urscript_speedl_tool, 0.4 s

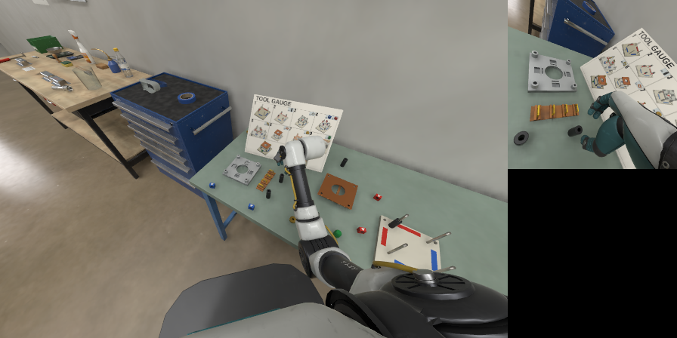R 130 552 495, 0 100 0, -34 0 94, 40, tips 15 19 124, 23 75 125, 7 75 125, -10 41 66, -22 39 60. Base. Head -12 48. Camera 1502, 0 75 66, 100 0 0

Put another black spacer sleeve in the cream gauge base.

speedl(in_tool([0.001, 0.003, 0.021, 0.00, 0.00, 0.00]), a=5)
rq_move(148)
set_thumb([0.000, 0.000, 0.000])
set_index([0.000, 0.000, 0.000])
set_middle([0.000, 0.000, 0.000])
set_ring([0.000, 0.000, 0.000])
set_little([0.000, 0.000, 0.000])
set_base([0.000, 0.000, 0.000])
set_head([0.00, 0.00])
